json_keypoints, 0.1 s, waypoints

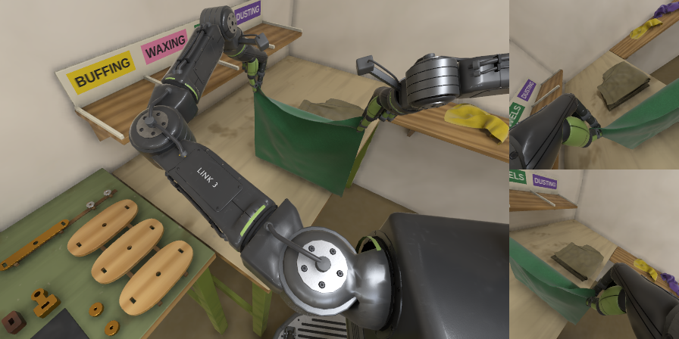R 438 86 292, 13 24 -96, 96 -28 6, 0, tips 15 39 125, 17 51 125, 6 45 63, -10 43 56, -22 42 51. L 586 362 293, 2 -7 -100, -88 47 -5, 0, tips 14 -38 125, 17 -49 125, 6 -45 63, -10 -43 56, -22 -42 51. Base. Camera -88 281 664, 68 9 -73, 13 -99 0
{"right": {"points": [422.5, 57.6, 407.6, 427.9, 89.1, 291.5, 447.1, 83.5, 292.6], "thumb": [15.1, 39.2, 125.5], "index": [16.8, 50.7, 125.4], "middle": [6.2, 44.9, 62.7], "ring": [-10.4, 42.8, 55.9], "little": [-21.8, 41.7, 51.3]}, "left": {"points": [583.3, 369.6, 412.6, 577.4, 366.3, 292.3, 595.0, 356.9, 293.4], "thumb": [14.1, -37.8, 125.3], "index": [17.1, -48.7, 124.8], "middle": [6.4, -44.8, 62.8], "ring": [-10.2, -42.9, 56.1], "little": [-21.8, -41.8, 51.1]}, "base": [0.0, 0.0, 0.000]}

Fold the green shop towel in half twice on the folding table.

{"right": {"points": [417.4, 61.5, 398.4, 424.6, 92.0, 282.2, 443.8, 86.5, 283.6], "thumb": [15.5, 54.6, 119.8], "index": [18.8, 37.6, 120.6], "middle": [6.2, 44.9, 62.6], "ring": [-10.6, 43.2, 55.6], "little": [-21.4, 41.7, 51.3]}, "left": {"points": [578.7, 372.8, 402.6, 573.4, 368.9, 282.4, 591.0, 359.5, 283.6], "thumb": [16.5, -54.7, 119.7], "index": [19.2, -36.9, 119.5], "middle": [6.4, -44.5, 63.5], "ring": [-10.7, -42.6, 55.6], "little": [-21.4, -41.6, 51.2]}, "base": [-0.5, 0.2, 0.000]}
